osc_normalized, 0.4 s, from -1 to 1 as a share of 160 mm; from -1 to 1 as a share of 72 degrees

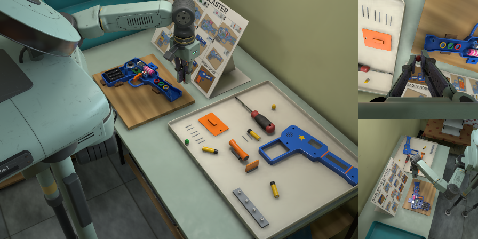R 635 116 115, 0 0 -100, -15 99 0, 11. Base. Camera -41 -734 1004, 43 56 -71, 78 -62 -3

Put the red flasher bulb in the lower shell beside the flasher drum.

[-0.152, 0.588, -0.057, -0.001, 0.003, 0.019, 1.00, 0.000, 0.000, 0.000]
